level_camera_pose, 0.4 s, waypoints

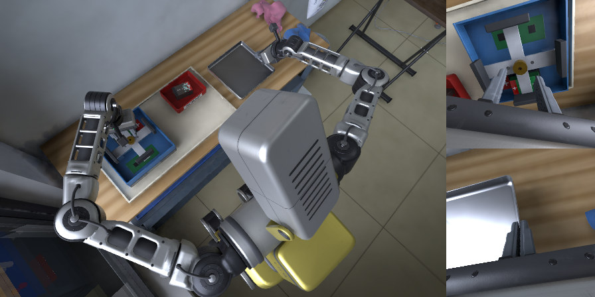R 204 869 737, -44 77 46, 72 -1 70, 3. L -280 790 317, 0 100 0, -96 0 -29, 46. Base. Camera 1746, 6 94 33, 100 -6 0
R551717434456577546572499570003 L430697329500600500404500471046 B500500500

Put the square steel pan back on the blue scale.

R549711433455577546572501569000 L429696327497600506417500445053
